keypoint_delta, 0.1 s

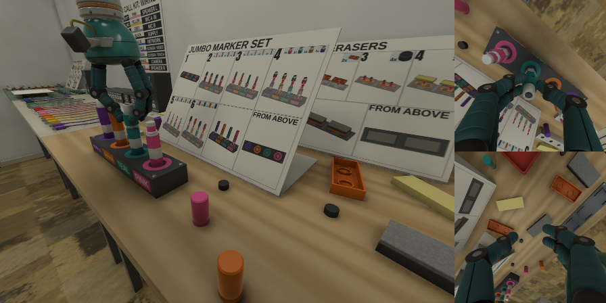R 313 -36 167, 1 100 0, 2 0 -100, 39, tips 0 -29 145, 12 28 146, -12 28 146. L -189 83 352, 2 100 2, -99 2 10, 15, tips 0 18 145, 12 -13 146, -12 -17 147. Base. Head 40 25. Camera 206, 0 42 91, 100 0 0

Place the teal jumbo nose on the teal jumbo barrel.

R500500500500500505500500496t500500500i500500500m500500500 L500501499515500503485500502t500487495i500508497m500514495 B500500500 E499500
